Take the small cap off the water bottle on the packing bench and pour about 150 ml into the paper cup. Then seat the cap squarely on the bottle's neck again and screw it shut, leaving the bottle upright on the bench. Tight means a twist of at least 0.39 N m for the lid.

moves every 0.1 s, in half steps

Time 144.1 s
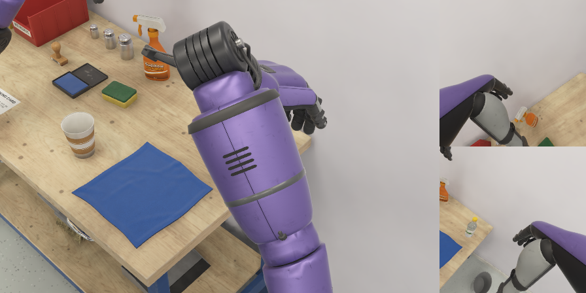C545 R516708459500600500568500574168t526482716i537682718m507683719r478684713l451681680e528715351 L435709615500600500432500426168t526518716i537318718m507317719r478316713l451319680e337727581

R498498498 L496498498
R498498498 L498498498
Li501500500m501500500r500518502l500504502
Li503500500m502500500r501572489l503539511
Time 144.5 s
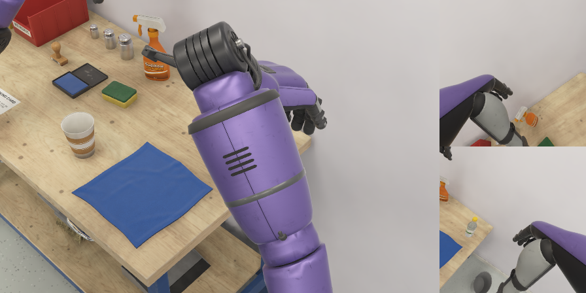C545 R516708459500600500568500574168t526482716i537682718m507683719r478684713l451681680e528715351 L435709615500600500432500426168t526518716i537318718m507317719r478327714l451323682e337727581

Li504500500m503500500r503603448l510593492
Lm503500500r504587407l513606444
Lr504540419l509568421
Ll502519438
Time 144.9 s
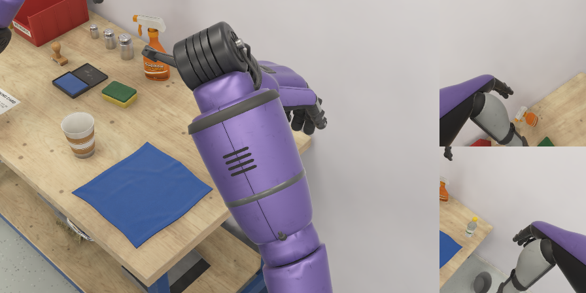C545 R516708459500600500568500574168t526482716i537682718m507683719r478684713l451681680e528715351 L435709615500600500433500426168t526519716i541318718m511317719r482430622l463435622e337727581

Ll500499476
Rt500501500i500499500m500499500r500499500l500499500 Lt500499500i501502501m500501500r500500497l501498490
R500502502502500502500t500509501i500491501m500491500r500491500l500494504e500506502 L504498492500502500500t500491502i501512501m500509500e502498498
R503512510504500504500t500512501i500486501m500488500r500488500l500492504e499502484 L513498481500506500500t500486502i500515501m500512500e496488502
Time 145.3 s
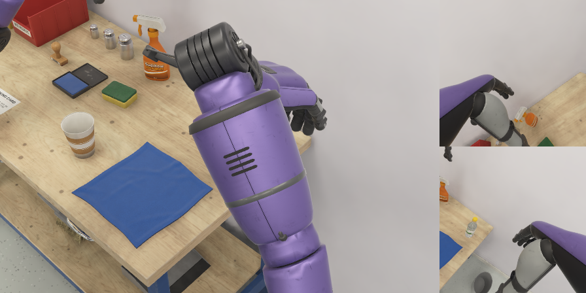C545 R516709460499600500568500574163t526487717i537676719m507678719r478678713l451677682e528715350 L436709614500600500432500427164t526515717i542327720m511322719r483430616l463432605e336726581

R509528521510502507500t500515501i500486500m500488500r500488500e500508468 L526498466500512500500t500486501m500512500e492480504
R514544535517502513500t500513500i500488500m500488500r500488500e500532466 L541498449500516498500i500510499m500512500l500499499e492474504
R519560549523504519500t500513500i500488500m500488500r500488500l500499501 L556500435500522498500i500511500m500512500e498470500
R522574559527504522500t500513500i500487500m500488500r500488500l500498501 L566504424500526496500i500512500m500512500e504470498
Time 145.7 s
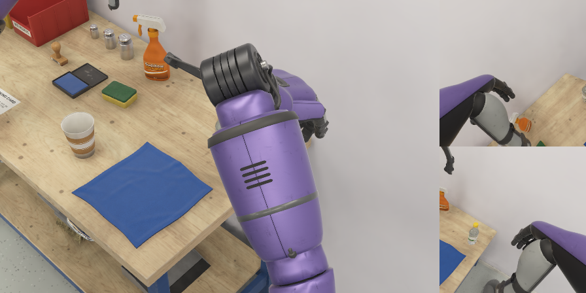C545 R519720470489599511569500573129t526505717i537658719m507662719r478662713l451673684e527719342 L447710603498600501422499437135t526502719i541341719m511338719r483430616l463431604e334720582

R522580561532504524500t500513500i500488500m500488500r500488500l500496502 L569506418498528496500t500498498i500513500m500512500e521484487
R518580563534506526500t500510500i500495500m500488500r500488500l501493503 L571508418498528494500t500490500i500512500m500512500e537502478
R516578561534508526500t500503500i500495500m500495500r500495500l500496502 L571510416498530492500t500488500i500512500m500512500e529498482
R512578561534508524500t500502500m500495500r500495500l500495502 L571516416498530494500t500489500i500512500m500512500e521490485
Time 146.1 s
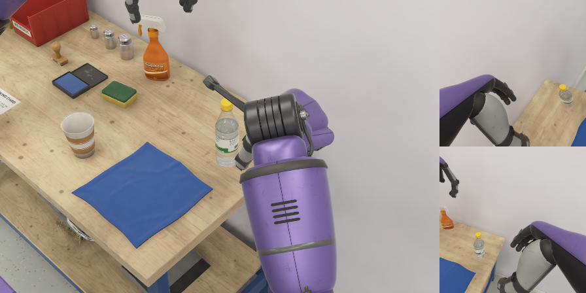C545 R522737485471590531571499571108t526515718i537649719m507650719r478650713l451666687e526735334 L462713585497600501410498456110t526492718i541357719m511354719r483430616l463431604e339714579

R508576560534508524500t500503500m500499500r500498500l500490504 L569518418498530494500t500489500i500512500m500512500e517476487
R503576558532508524500t500513500i500493500m500497500l501486504 L569522418498532492500t500489500i500512500m500512500e523488485
R503574556532508524500t500503500i500497500l500499501 L567524420498532492500t500489500i500511500m500512500e537510476
R499572556532508526500t500497500i500501500l499500500 L567528420498532492500t500489500i500505500m500511500e544528469
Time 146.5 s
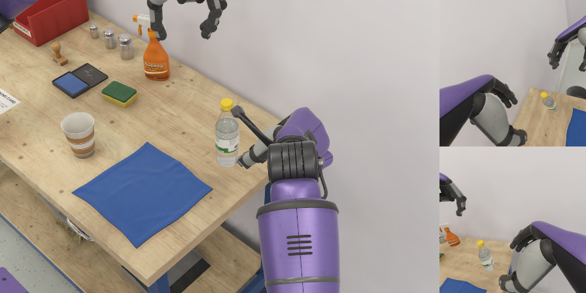C545 R522752500456575549573497569097t526522718i537643719m507647719r478648713l452657690e523750328 L478718568496600501402497480082t526479718i541372719m511369719r483430616l463431604e345709574

R495568554532510526500l500497500 L567532422497534490500t500489500i500504500m500505500
R491570551532510526500t500496500 L564538426498536492500t500489500m500503500
R487568551532510524500 L556540433498536494500t500489500
R485566551530510524500 L550540439498536494500t500496499i500503499m500504499r500499498l501500499
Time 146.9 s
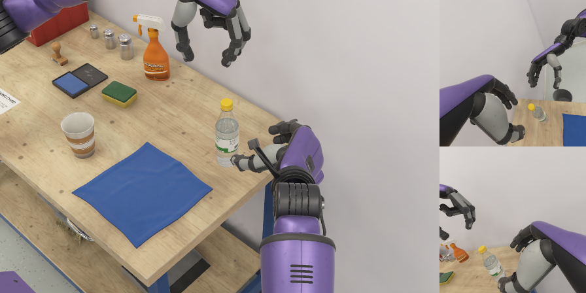C545 R520765513446553565576497565104t526517718i537647719m507647719r478648713l452651691e517765325 L492727554497600500400497508065t526465718i541374719m511374719r483430616l463431604e356712566

R481562549530510526500 L543540445498536492500t501485497i499509498m500509497r500499495l501500496
R475560550528508526500 L535542454500534494500t500497500i500501500m500501500r500499500l501500500
R471558548523508523500 L528544464500532494500t500488499i500504500m500503500r500500498l500500498e532518470
R473550544519506517500 L520540473498532496500t499505502i501494502m500494502r500500503l500500503e521502475
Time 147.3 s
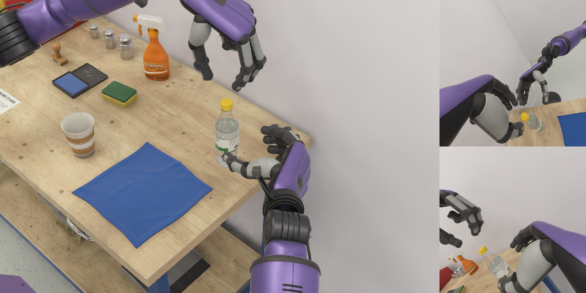C545 R515776524441530575578498563104t526517718i537647719m507647719r478648713l452651691e510783329 L500737545498600501406498535051t527456717i541379719m511378718r483430614l463431602e363716559

R474538534513506511500 L509530483498526496500i500496501e513494483
R479524525 L503516490498518494500e509500487
R485512513500504502500 L500510494500508494500e510504491
L498504496500502496500e508494494
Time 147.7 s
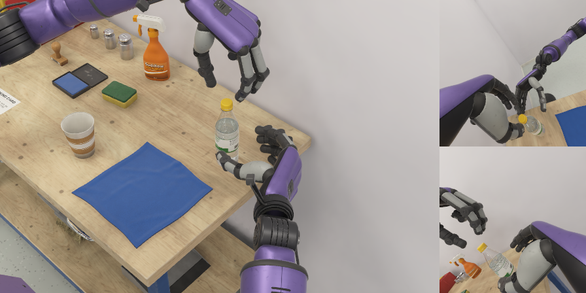C545 R512781530441524577579498561104t526517718i537647719m507647719r478648713l452652691e506791333 L501741543500600500411500546061t526462718i541374720m511374719r483429616l463431605e364714558

hold
hold
R496500498500500500500
R498498500
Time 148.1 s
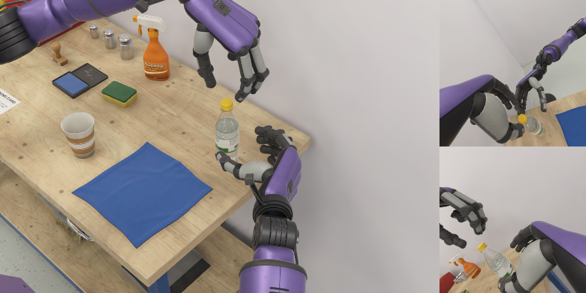C545 R512781529441524577579498561104t526517718i537647719m507647719r478648713l452651691e506791333 L501741544500600500411500546061t526462718i541374720m511374719r483429616l463431605e363714559

hold
L498496496
hold
hold
R496496496 L496496496
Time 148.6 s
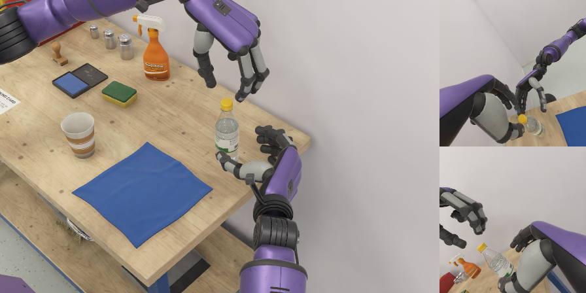C545 R512781529441524577579498561104t526517718i537647719m507647719r478648713l452652691e506791333 L501741543500600500411500546061t526462718i541374720m511374719r483429616l463431605e363714559

L494494494
R496496496
hold
hold
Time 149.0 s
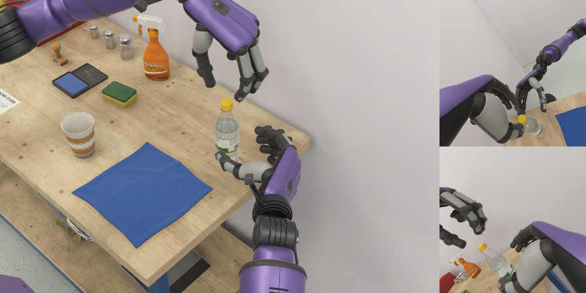C545 R511781529441524577579498561104t526517718i537647719m507647719r478648713l452652691e506791333 L501740543500600500411500546061t526462718i541374720m511374719r483429616l463431605e363714559

R494502504t500502500i500498500m500498500r500498500l500499500 Lt500496500i500503500m500502500
R489504511t500510500i500490500m500490500r500490500l500490500 Lt500493500i500506500m500505500
R481506519t500505500i500498500m500499500r500494500l500494500 L498502498i500506500
R476508528t501518499i500491500m500496499r500494500l500495500 L498508500m500505500
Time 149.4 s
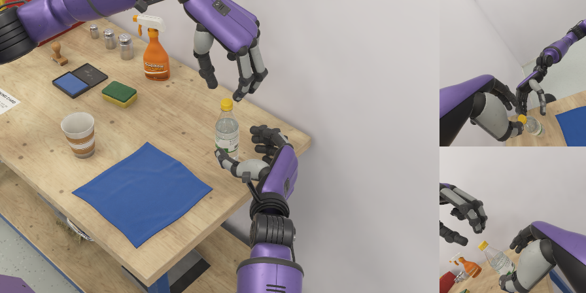C545 R509782532441524577579499561092t527524718i537641719m507642719r478641713l452644691e505793336 L501741543500600500411500546050t526455718i541380720m511378719r483429616l463431605e363714559

R470510536t500503500i500495500m500495500r500496500l500497500 L496516500t500495499i500503499m500502499r500500499l501500499
R466510538t500503500i500495500m500495500r500495500l500496500 L496524500t500500499i500501500m500502500r500500499l501500500
R468506534i500498500m500496500l500496500e491522555 L496530500t500501500r499500500
R476502528t500507500i500496500m500499500r500495500l500495500 L496534498r500500501
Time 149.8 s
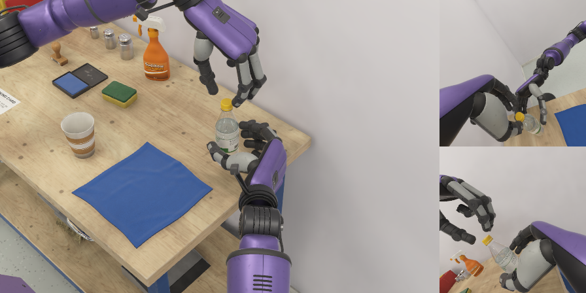C545 R503784541441524577579499561082t527529718i537636719m507637719r478636713l452640691e503799344 L501747544500600500411500546047t526455717i541381720m511381719r482430616l463431604e362718561

R485498517t501521497i500489499m500496499 L496534498
R490496509t500504500i500495500m500495500r500495500l500496500 L496530498
Rt499501500i500495500r500495500l500496500 L496522500
Rt499492502i500501501m500496501r500495500l500496500 L498514498
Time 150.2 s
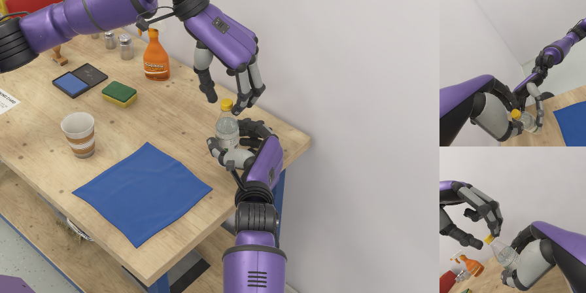C545 R502784543441524577579498561067t527537717i537628719m507632719r478630713l452634691e501800347 L500754544500600500411500546048t526455718i541381720m511381719r483430616l463431605e361723562

Ri500501500m500496500r500495500l500496500 L498508498
Rt500497500m500495500r500495500l500496500
R496498498m500495500r500495500l500496500
Rm500495500r500495500l500496500
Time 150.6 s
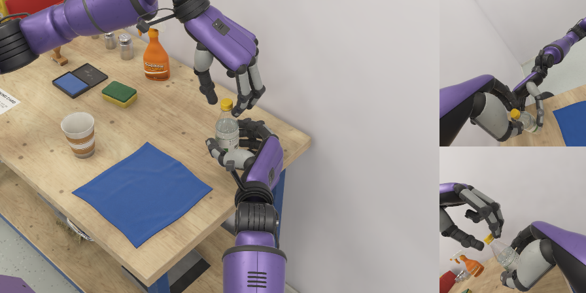C545 R501784543441524577579498561068t526534718i537629719m507626719r478624713l452629691e501801347 L500754544500600500411500546048t526455718i541381720m511381719r483430616l463431605e361724562

Rm500495500r500495500l500496500
Rm500495500r499500500l500496500
Rt500505500i500498500m500499500r500499500l500498500
Rt501521497i500490499m500496499
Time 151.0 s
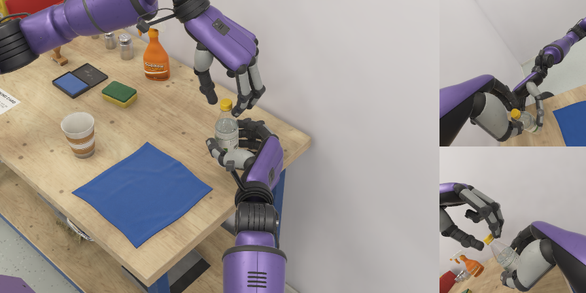C545 R502784543441524577579498561064t526536717i537628719m507623719r478622713l452625691e501801347 L500754544500600500411500546048t526455718i541381720m511381719r483430616l463431605e361724562

Rt503537492i499482497m500492497r501497499
Rt503540489i499480495m500489496
Rt502536490m500488496r500495499
Rt502537489i500478495m501484495r500493498l500496500
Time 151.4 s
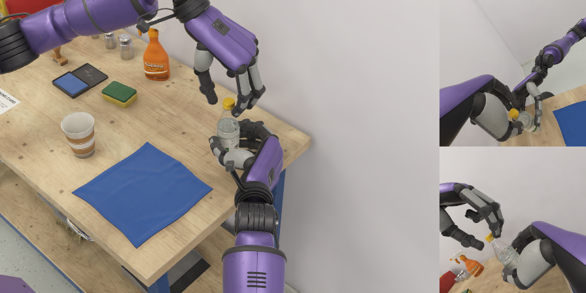C545 R501784543441524577579498561053t527544716i536623718m507623719r478622713l452625691e501801347 L500754544500600500411500546048t526455718i541381720m511381719r483430616l463431605e361724562

Rm501484496
Rr501493498
hold
hold
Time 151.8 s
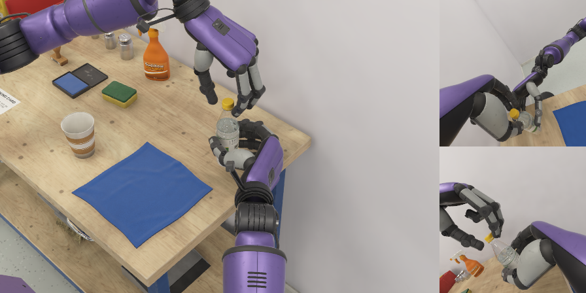C545 R502785543441524577579498561052t527543717i537622719m507621719r478620712l452622691e501801347 L500754544500600500411500546048t526455718i541381720m511381719r483430616l463431605e361724562

L498496498500502500500t500495500i500505500m500504500
L500496498t500494500i500506500m500505500
L504498500500502500500i500506500m500505500
L504498500500502500500t500495500i500506500m500505500
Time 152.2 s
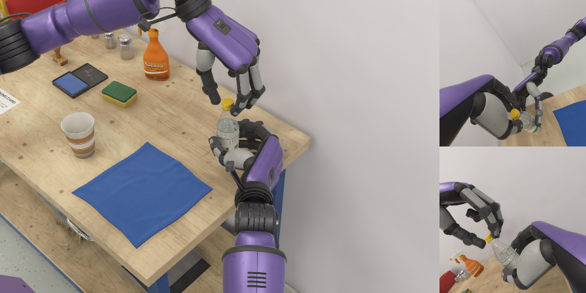C545 R502785543442524577579498561052t527543717i537622719m507621719r478620712l452622691e501801347 L501754544500600500412500548037t526450718i541387720m511386719r483430616l463431605e362723561

L502498500500502500500t500496500i500506500m500505500
L502496498t500496500i500506500m500505500
Lt500495500i500506500m500505500
Lt500495500i500507500m501505500
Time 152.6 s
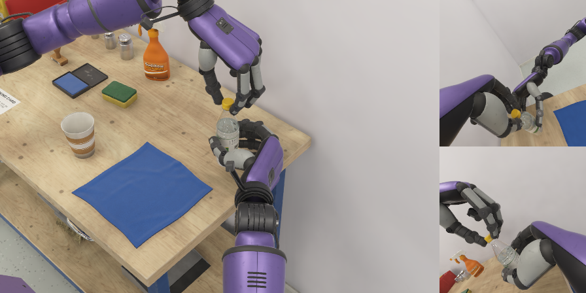C545 R502785543441524577579498561052t528543717i537622719m507621719r479620712l452622691e501801347 L502754544500600499412500548026t526445718i541394720m511392719r483430616l463431605e363722560

L496498498t500500499i500502499m501505500
Lt500501500m500505500
L498500498500494500500m500505500
Rt501538489r500495499 L498498496500486500500t501492499i500505499m500503499r500500499l500500499
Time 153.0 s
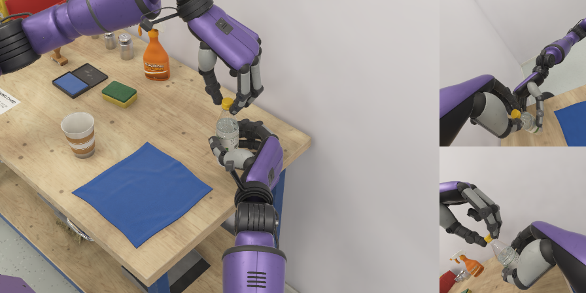C545 R501785543441524577579498561052t528543717i537622719m507621719r479620712l452622691e501801347 L502754544500600500411500545024t526447718i541395719m511397720r483430616l463431605e362723560

L496496496500478500500t502475493i498512497m499509496r500500495l500500496
L496496498500470498500t504461486i497519494m499515492l501500495e494502508
L496496498500466498500t505457483i496521492m498519490r500500495l501499496
L496496498500464500500t507458484i496523492m499520490r500500495l501499496
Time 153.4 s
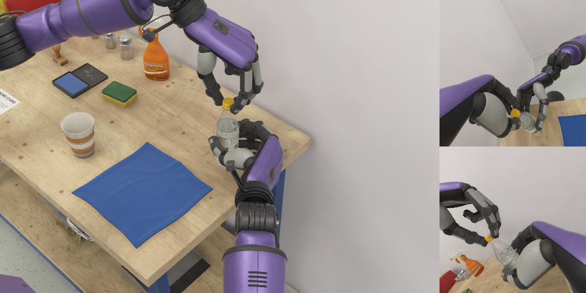C545 R501784543441524577579499561052t528544717i537622719m507622719r478620712l452622691e501800347 L502755544500600500403500523018t522441717i542397719m510397719r483430610l463431600e358723565

L498496496500466500500t509459485m499521490r500499495l501499496
L498496496500472500500t512460485r500499495l501499496
L498496498502478500500t514459484i495520492r499499495l501499496
L498496498502482500500t515461486i495518493m498520491r499499495l500499496
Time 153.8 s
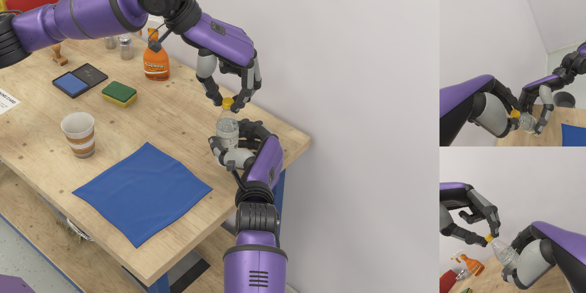C545 R501785543441524577579499562052t528544717i537622719m507622719r478620712l452622691e502800347 L502754544501600500400501502017t518442717i542400719m512397719r483429604l463429594e356723567

L498496498500484502500t516460485m498521490r499499495l500499496
L498496498500484502500t518458484i495519492m498522489r500499496l500499496
L498496498500486502500t519458484r500498497l500499497
Rt500537489 L498496498502486500500t520458484m499523489r500498498l500498498
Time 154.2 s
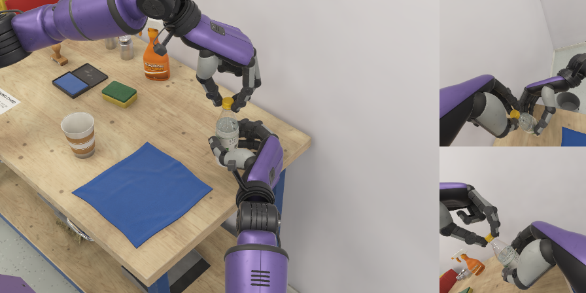C545 R501784543440524576578499562052t528544717i537623719m507622720r478620712l452622691e502799347 L502754544500600499400500492017t516442716i542400719m510396719r483428599l462428590e356722566

L498496498502484500500
L498496498502482500500t522458484r499497499e511494489
L498496496500482502500
L498496496500484502500t524457484r499498499
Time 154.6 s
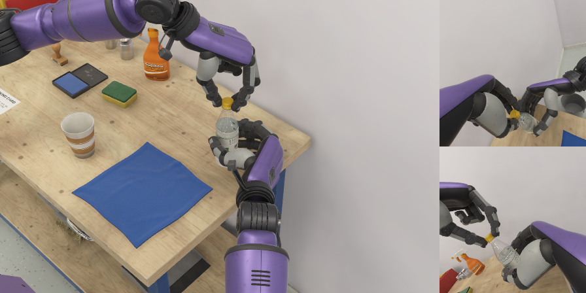C545 R501784543440525576578499562052t527544716i537623719m507622720r478620712l452622691e503799347 L502754544500600500402500481017t516442716i542400718m511396720r482425598l461426589e356721566

L498496498500484500500
L498496498500482500500t526457483m498524488
L498496498500482502500
L498496496502484502500
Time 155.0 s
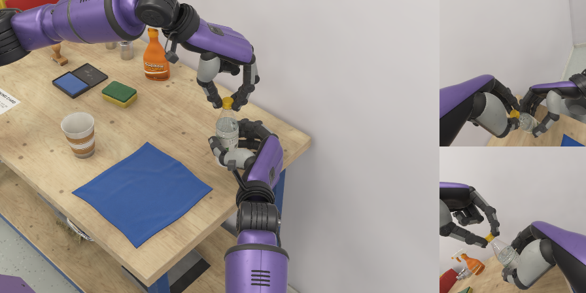C545 R501784543440525576578499562052t527544716i537623719m507622720r478620712l452622691e503799347 L502754544500600499404500471017t519441717i542400719m511395720r482425598l461426589e357720566

L498496496502484500500
Rt499536490m500484495 L498496498502482500500t525457484i495520493m499525488
L498496498500482502500
L500496496500484502500
